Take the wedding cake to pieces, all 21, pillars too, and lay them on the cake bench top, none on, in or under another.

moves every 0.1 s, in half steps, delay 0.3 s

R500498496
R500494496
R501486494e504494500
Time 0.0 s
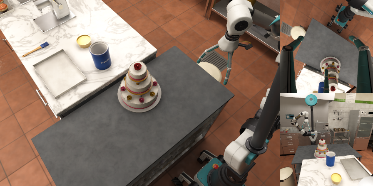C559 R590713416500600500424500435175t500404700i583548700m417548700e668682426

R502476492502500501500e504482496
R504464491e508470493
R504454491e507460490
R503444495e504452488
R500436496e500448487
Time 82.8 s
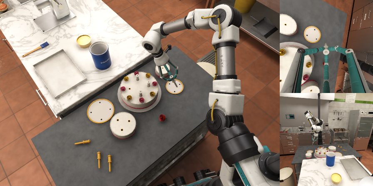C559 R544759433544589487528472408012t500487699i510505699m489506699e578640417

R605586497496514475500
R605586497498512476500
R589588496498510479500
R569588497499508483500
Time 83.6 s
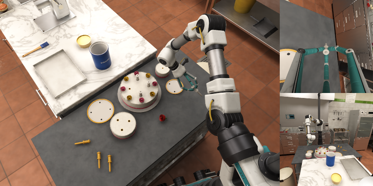C559 R579786432565572475504463407012t500487699i510505698m489506699e568656424

R476554505t500505499i497499500m507495498
R482546505i498499500m507496497
R489530503
R494514500t500505498i497497500
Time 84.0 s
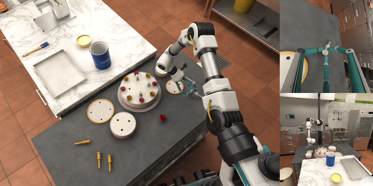C559 R578799434566570474502463407012t500486699i510505697m488505699e562668427

hold
hold
R500496497t500505498m506496497
R500492497t500502499i498499500m502499499
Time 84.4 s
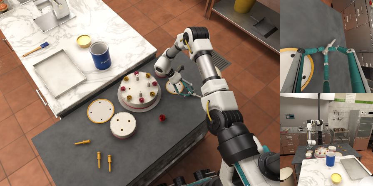C559 R576805435567570474502463407015t500485700i512507698m488506700e558674427

R500488497t500499500i500501500m499500500
R500484497i501501500m499501500
R500468497t500498500i503501500m498501500e516488501
R491450495500498506500t500497500i503501500m498501500
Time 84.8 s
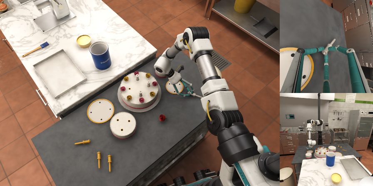C559 R576805435566570474502464407016t500485699i512507698m488507700e558674427

R463432490500492514500t500494500i505503500m494503500
R429422482501484523500t500490500i510506501m490506500
R402422479502478530500t500486500i514509501m487508500
R390424476502474532500
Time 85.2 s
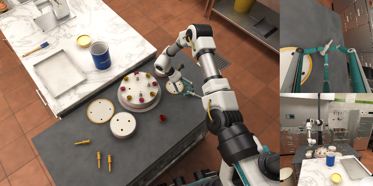C559 R575800435565572475504464407022t500481700i515508698m485508700e561670427

R385426477502474535500i505503501
R385426477502474535500e535464489
R383426478503474538500e537472490
R385428477503474538500e532480492
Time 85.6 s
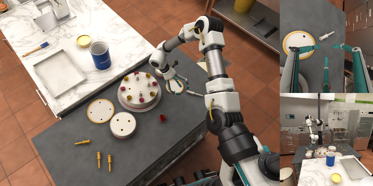C559 R558788432555582484522467408053t500467700i529517699m472516700e568658425

R383434475503474538500e524488495
R379444474501474537500e514500500
R375458475501474537500e503512506
R372472476501474537500e493524510
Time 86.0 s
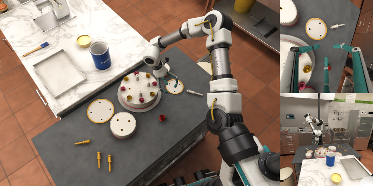C559 R537777430537593492542476413054t500466700i529517700m471516700e575651422

R373484477504474537500e485532513
R378494478504474537500
R402506482502480530500
R432514488502486521500
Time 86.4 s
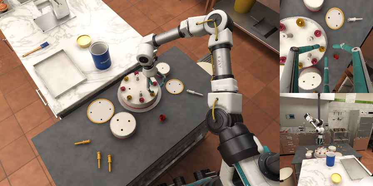C559 R514772427518598497559487420054t500466700i529517700m471516700e576651422

R464512491500492511500
hold
R497500497
hold
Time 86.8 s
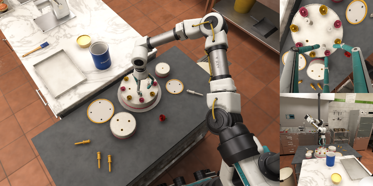C559 R497774425502600500569498428054t500466700i529517700m471516700e573656424

hold
hold
R499520499t500506500i495497500m506497500
R496540499501500501500t500511500i490494500m510494500
R494550497t500512500i489494500m511494500
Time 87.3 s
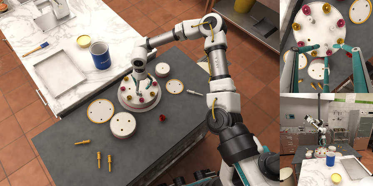C559 R496774425501600500570499428054t500466700i529517700m471516700e573657425

R496544499t500512500i489494500m511494500
R499530499t500512500i489494500m511494500
R501520499t500505499i494496498m506497498
Rt500501500i498499500m502499500
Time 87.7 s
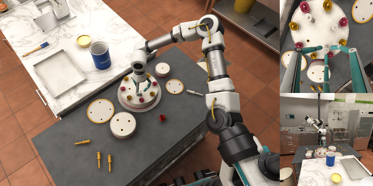C559 R495781425500600500570500428029t500479700i518511700m482510700e570659425

R501502499t500503500i496497499m504498499
R501486499t500510497i488493496m512493496
R501466499t500515495i481489492m520489492
R503438497t500516494i478487490m523487490
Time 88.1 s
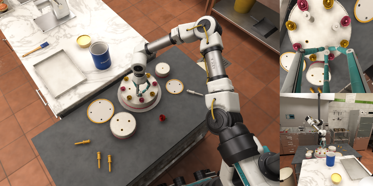C559 R495784425500600500570500428015t500487699i512507700m488507700e568661426

R504414496t500514494i478488490
R504408496e531476493
R503414497m522488490
R503442497t500514495
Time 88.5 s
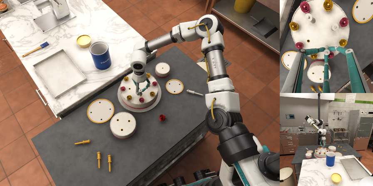C559 R495778425500600500570500428010t500490699i511506699m489506699e570659425

R501468499
hold
hold
hold
